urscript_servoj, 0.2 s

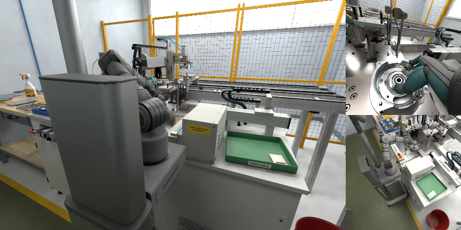R joints -80 48 -60 102 28 13 70, 556 255 159, 34 42 -84, 78 -63 0, 25, tips 14 13 104, 13 66 105, 5 37 57. Torso joints 596. Base. Camera -389 -298 470, 85 40 -34, 42 -91 0
servoj([-1.4008, 0.8314, -1.0419, 1.7752, 0.4924, 0.2222, 1.2217])
rq_move(175)
set_thumb([0.014, 0.013, 0.104])
set_index([0.013, 0.066, 0.105])
set_middle([0.005, 0.037, 0.057])
set_torso([0.596])
set_base([0.000, 0.000, 0.0000])

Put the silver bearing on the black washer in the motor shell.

servoj([-1.4011, 0.8321, -1.0422, 1.7745, 0.4923, 0.2232, 1.2217])
rq_move(155)
set_thumb([0.012, 0.010, 0.104])
set_index([0.012, 0.070, 0.105])
set_middle([0.005, 0.037, 0.060])
set_base([0.000, 0.000, 0.0002])
